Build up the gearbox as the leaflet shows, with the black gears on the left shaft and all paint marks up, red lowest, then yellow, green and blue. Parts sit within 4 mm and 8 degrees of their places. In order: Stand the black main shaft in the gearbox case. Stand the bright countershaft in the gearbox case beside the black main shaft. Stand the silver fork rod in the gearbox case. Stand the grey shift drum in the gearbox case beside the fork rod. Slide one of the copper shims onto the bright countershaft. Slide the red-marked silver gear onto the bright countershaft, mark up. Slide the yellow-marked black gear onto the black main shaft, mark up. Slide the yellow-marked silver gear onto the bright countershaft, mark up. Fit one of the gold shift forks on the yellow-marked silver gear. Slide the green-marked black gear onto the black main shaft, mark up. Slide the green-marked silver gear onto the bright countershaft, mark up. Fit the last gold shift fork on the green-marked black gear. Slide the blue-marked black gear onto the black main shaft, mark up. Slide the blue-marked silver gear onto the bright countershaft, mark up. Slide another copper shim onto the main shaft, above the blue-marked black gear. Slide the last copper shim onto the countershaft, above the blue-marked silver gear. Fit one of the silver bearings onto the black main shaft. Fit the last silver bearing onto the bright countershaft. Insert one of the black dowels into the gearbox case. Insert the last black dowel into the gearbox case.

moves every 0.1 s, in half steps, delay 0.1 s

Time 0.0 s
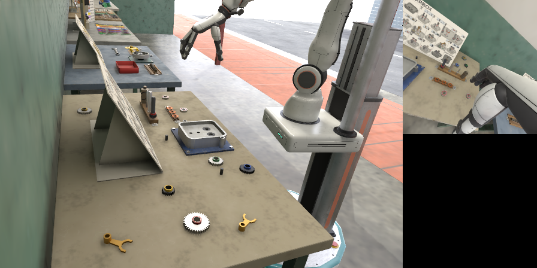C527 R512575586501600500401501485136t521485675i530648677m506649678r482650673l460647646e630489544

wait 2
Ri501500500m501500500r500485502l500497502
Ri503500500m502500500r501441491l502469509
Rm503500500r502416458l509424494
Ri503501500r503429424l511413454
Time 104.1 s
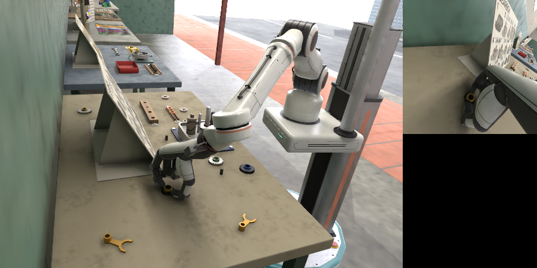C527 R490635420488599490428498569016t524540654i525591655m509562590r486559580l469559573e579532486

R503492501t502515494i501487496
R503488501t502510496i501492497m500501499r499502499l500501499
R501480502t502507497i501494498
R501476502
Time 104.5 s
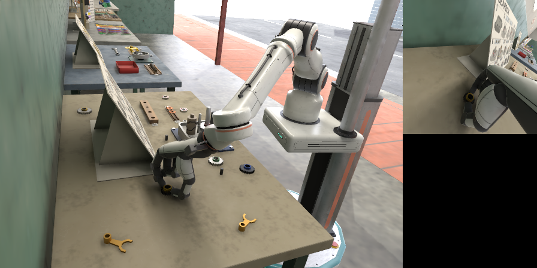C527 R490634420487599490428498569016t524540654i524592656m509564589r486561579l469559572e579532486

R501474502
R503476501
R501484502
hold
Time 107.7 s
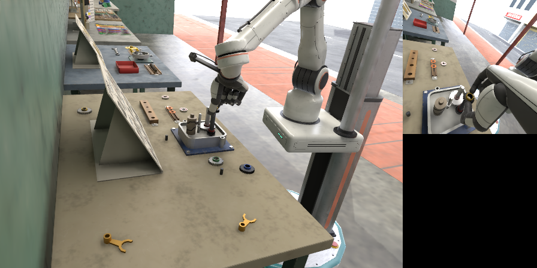C527 R524603499484598513537494593015t525541655i524592657m509564589r485562579l469559572e593498522

Rt501508497i502491496
hold
Rl501500500
hold
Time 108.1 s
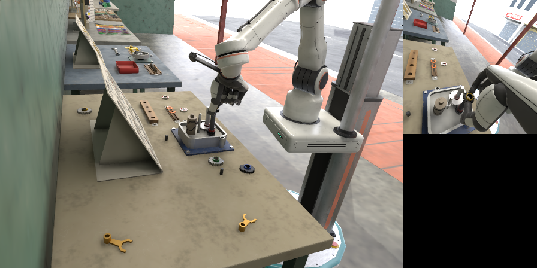C527 R524603499484598513537494593016t525541655i525592657m509565588r485562578l468559571e593498522

hold
R501498502502502499500
R500498500506502498500
R499498498508502497500
R499498498506500500500
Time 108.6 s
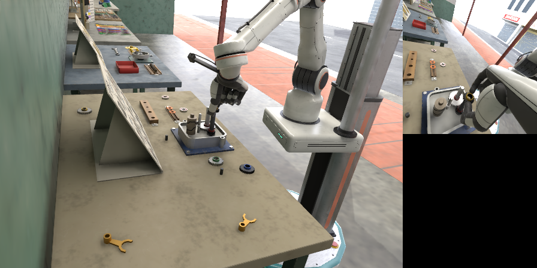C527 R524603499486598516538491592016t525541655i525592657m509565588r485562578l468560571e592499521

R500498500506500500500
R502500499506502498500
R500506500504502499500
R501512502502500499500
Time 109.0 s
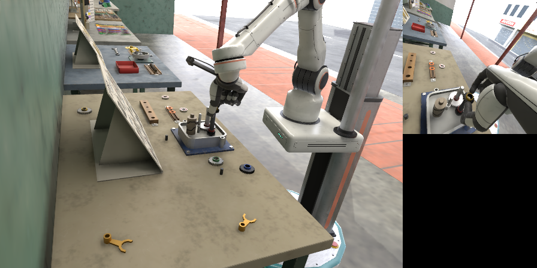C527 R524603498487597520539486591016t525541655i525592657m509565588r485562578l468560571e590500518

R501522504
R501532502
R501546502
R501554504t501510496i502489495m500499501r500500501l501500501
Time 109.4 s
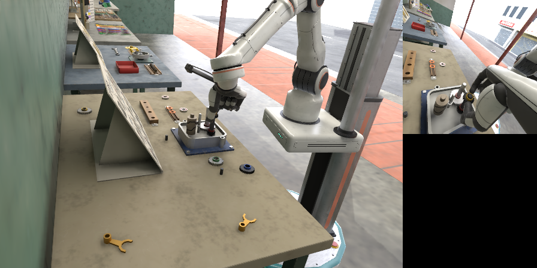C527 R524608498487597521538485591016t525541655i525592657m509565588r485562578l468560571e589502516

R501548504t501512495i502487494
R501534504t501513494i502486493
R501522502t501515494i502484492
R501516502t502517493i503482491
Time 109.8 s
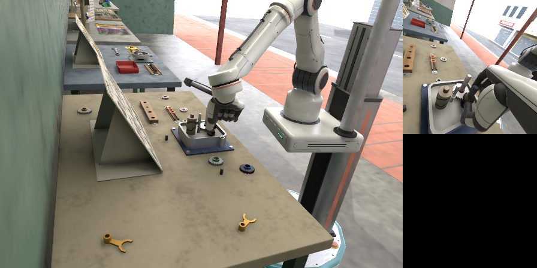C527 R524619498487597521539485591015t525541654i524592657m509564589r486561579l469560572e585505513

R503510501t502518493
Rt502514494i503485493r500500499
Rt501510496i502488495m500501499l500500499
Rt501512496i502486494
Rt501514495i503485493l501500500
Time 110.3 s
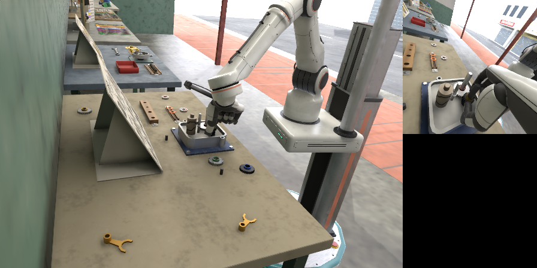C527 R524621498487597521538486591016t525541654i524592657m509564588r486561579l468560572e585506512

Rt501516494i503483492m500500501
Rt501513495i502486494m500500501l501500500
Rt500504498i500495498m500499500l499500500
Rt500499500i500501500m500500499
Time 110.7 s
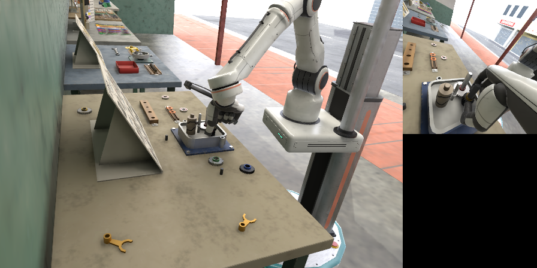C527 R524621498487597521538486591016t525541654i524592657m509565589r486561579l469560572e585506512

Rt500498500
Rt500497500i500503500
Rt500497500i500503500l501500500
Rt499495500i499507500m500499503r500499502l501499502
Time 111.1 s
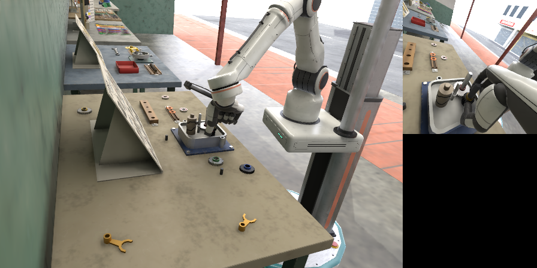C527 R524621498487597521538485591019t525539654i524594657m509565588r486561579l467559572e585506512

Rm500498509l502498505
Ri499503499m500497511r500499507l502497508
Rm500498511r500495507l501499505
R501496502m500500508r500497509l502497505
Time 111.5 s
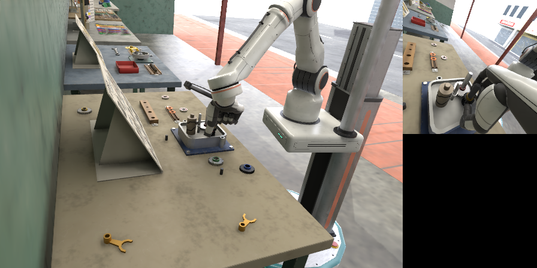C527 R524621498487597521538486591025t524535654i523599657m509562598r486560584l469557578e585506512

R501486502i500499500m500501505r500499507l501498504
R501470504m500501503
R504450505m500500502r500500503l500500502
R506436506l500501502
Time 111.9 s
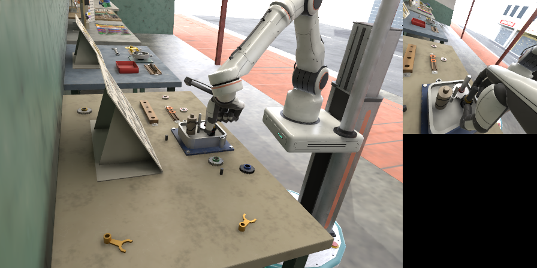C527 R524617498487597521538486591025t524534654i524598656m509562605r486557592l470555583e586505513

R515422512497498499500
R524414521494494496500r500500501
R530428534491488492500
R525448538486484490500
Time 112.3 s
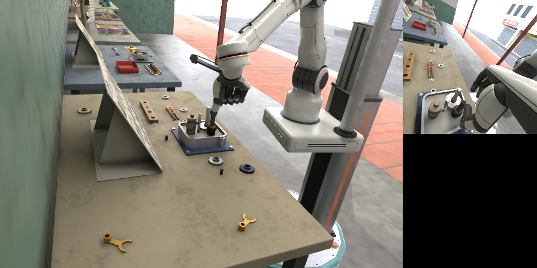C527 R528600501488598516535489593024t524534654i524598656m509562605r486557594l469555584e593498521

R490460520485482486500
R452464501485482486500
R435480488487486487500
R443496487492490490500
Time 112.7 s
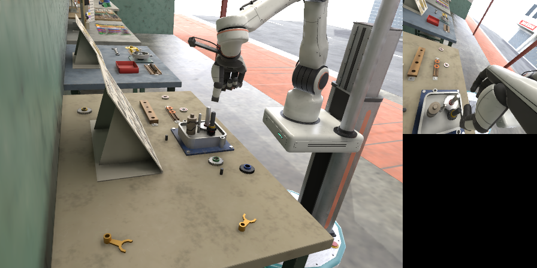C527 R523592503496600503521498598024t524534654i524598656m509562605r486557594l469555584e599494530

R465510491496494495500
R486518496
R498514501499498503500
hold
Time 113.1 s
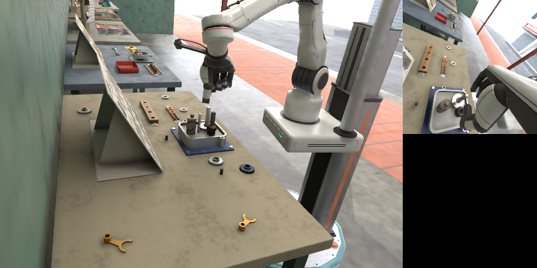C527 R517594501501600501518499598024t524534654i524598656m509562605r486557594l469556584e593496527

hold
hold
hold
Rt500497506i500506508m500500506
Rt500484517i501521519m498504529
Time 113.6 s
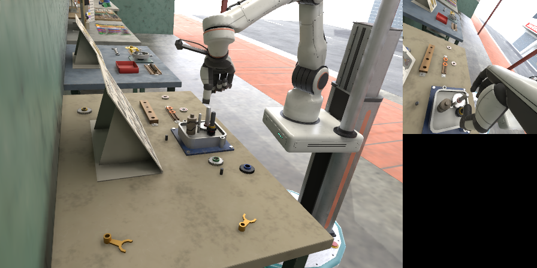C527 R517595501500600500517500599025t524534654i524598657m509562606r486557594l469556584e593496527

Rt501468522i506538521m498534560
Rt502459515i506537512m500567562
Rt499467504i507526501m502580540
Rt497483498i506510498
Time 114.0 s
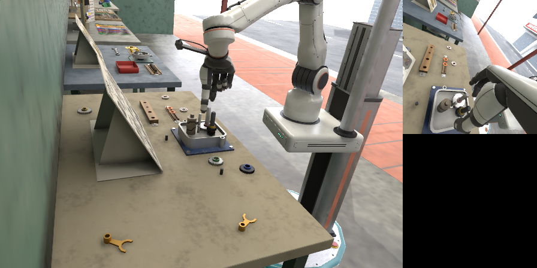C527 R517595501500600500517500599091t524503677i528637679m507592666r486557594l469556584e593496527

Rt497493498i504504499m501526501
Rt498497499
hold
hold
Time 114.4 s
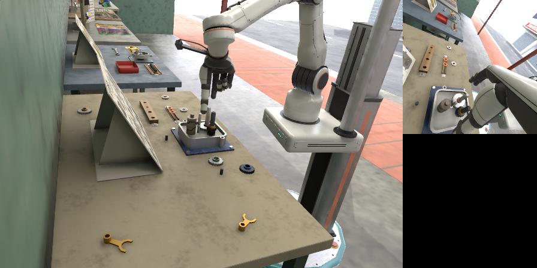C527 R517595501500600500517500599136t522485675i533646678m509648678r486557594l469556584e593496527

B501499500
B505492500
B511479500
B518465500
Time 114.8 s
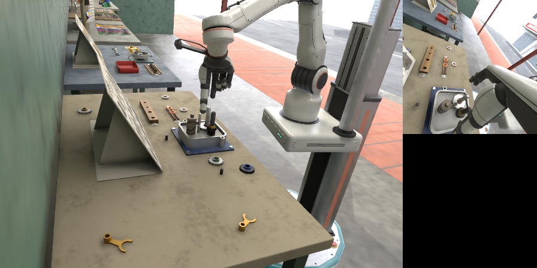C527 R516595502499600500517500599136t521484675i533648677m509649678r486557594l469556584e592496528

B523458500
B523459500
B519466500
B512478500
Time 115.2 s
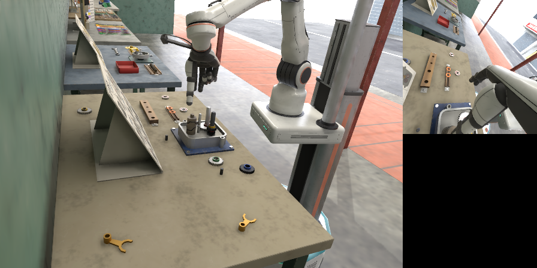C527 R503595519500600500517500599136t521484675i533648677m509649678r486557594l469556584e581496543

hold
hold
hold
hold
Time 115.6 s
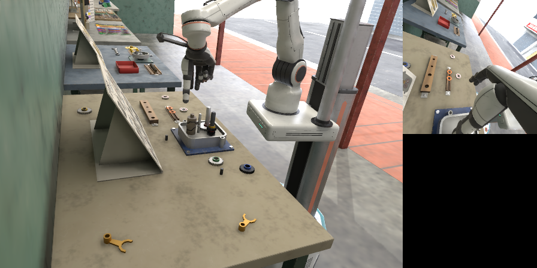C527 R501595522500600500517500599136t521484675i533648677m509649678r486557594l469556584e578496548

hold
hold
hold
R497476503500496500500t500509502i500496501m500496500
R487454506500492500500t500515502i500490501m500490500
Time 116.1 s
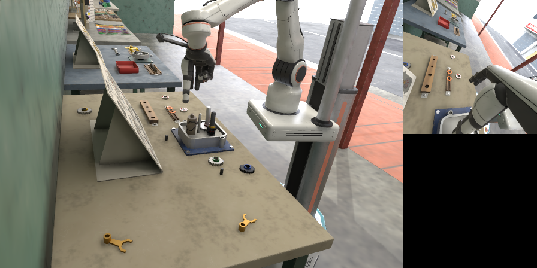C527 R501595522500600500517500599136t521484675i533648677m509649678r486557594l469556584e577496548

R470454510500480500500t500515501i500488500m500489500
R452470514500470500500t500511500m500489500
R442490515500464500500t500509500i500493499m500489500
R440504516501462502500t500511500i500489500m500489500
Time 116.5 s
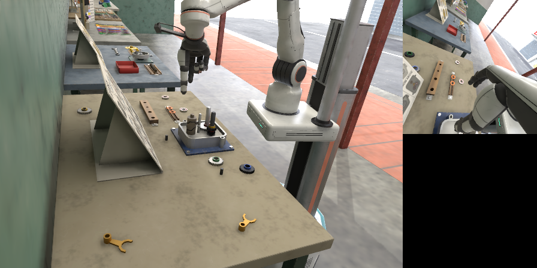C527 R495587523500600500503500600114t522501677i533635678m509637678r486557594l469556584e578495549

R440512516501462502500t500511500i500487500m500488500
R440514516499462503500t500510500i500488500m500488500
R440514516499462504500t500509500i500488500m500488500
R442514517499462504500t500508500i500488500m500488500
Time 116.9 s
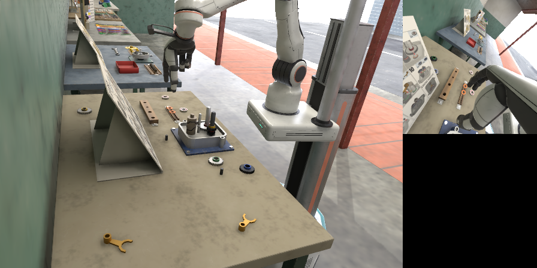C527 R481589526501600500475500597087t522514677i533621678m509622678r486557594l469556584e577496550

R440514516499462504500t500508500i500488500m500488500
R440514516499462504500t500509500i500488500m500487500
R440514516499462503500t500509500i500489500m500488500
R441514518499462503500t500510500i500495500m500494500
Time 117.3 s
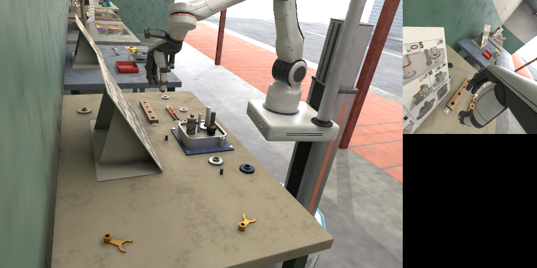C527 R468592530500600500448500586061t522524677i533606678m509607678r486557594l469556584e575496552

R441514518499462504500t500500499
R440514516499462504500t500507498i500495499m500495498r500500498l501500499
R440514516497462505500t500502500i500498500m500498500r499500500l501500500
R440514516497462505500t500504500m500498500
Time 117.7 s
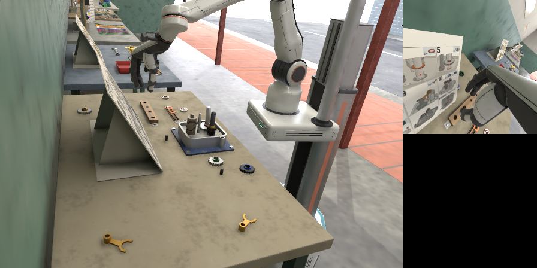C527 R456595533501600500429501570049t522530677i533600678m509600678r486557594l469556584e571497554

R441512518497462505500t500511498i500496499m500495499r500501497l500501498
R440514516499462503500t500501500i501500500m500500499r501500500l500500501
R438514517499462503500i500501500m500502500r500500501l500500501
R440514516497462503500
